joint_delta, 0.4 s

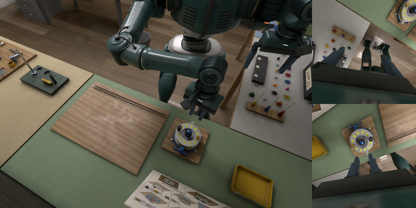R joints 78 10 -77 87 -102 100 100, 451 17 167, 0 0 -100, -43 -90 -1, 27. L joints 98 65 -73 139 -68 103 -102, 279 221 277, 0 0 -100, 0 -100 0, 110. Torso joints 406. Base. Camera 802 -73 681, -58 -10 -81, -19 98 2

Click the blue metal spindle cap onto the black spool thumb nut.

R546504478541556496549500 L501500501499501501500500 B500500500
